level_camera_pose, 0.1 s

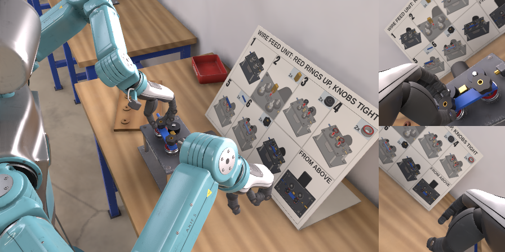R 125 582 442, 1 100 0, 90 -1 43, 18, tips 15 23 124, 15 70 125, 7 44 74. L -66 625 747, 0 100 0, -82 0 -58, 22, tips 16 -26 124, 24 -63 125, 6 -63 125. Base. Camera 773, 1 65 76, 100 -2 0
R531646360501600500590499543018t500500500i500500500m500500500 L484656437500600500418500442022t500500500i500500500m500500500 B500500500

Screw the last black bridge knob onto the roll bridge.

R531646360501600500590500543019 L484656437500600500404500473006t503465486i497520492m499518491
